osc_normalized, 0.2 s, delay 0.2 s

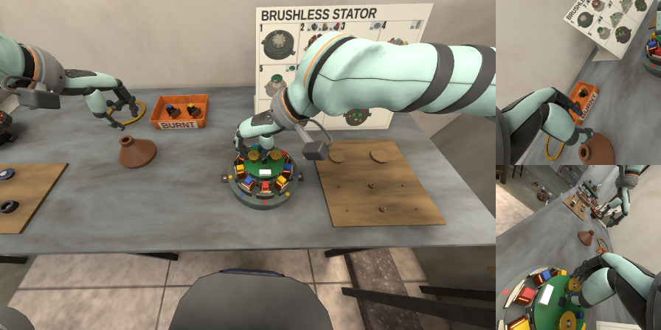R 426 9 946, -1 -1 -100, 25 97 -1, 18, tips 12 24 104, 20 55 105, 5 55 104. L 465 273 1002, 0 0 -100, -96 26 0, 16, tips 13 -19 104, 13 -59 105, 6 -36 62. Base. Head 3 41. Camera 213 6 1233, 54 4 -84, 6 -100 -2

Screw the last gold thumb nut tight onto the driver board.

[-0.002, 0.003, -0.005, 0.001, -0.004, -0.641, 0.91, 0.000, 0.000, 0.000, 0.000, 0.000, 0.000, 0.000, 0.000, 0.000, 0.000, 0.000, 0.000, 0.000, 0.000, 0.000, 0.60, 0.000, 0.000, 0.000, 0.000, 0.000, 0.000, 0.000, 0.000, 0.000, 0.000, 0.000, 0.000, 0.000, 0.000]
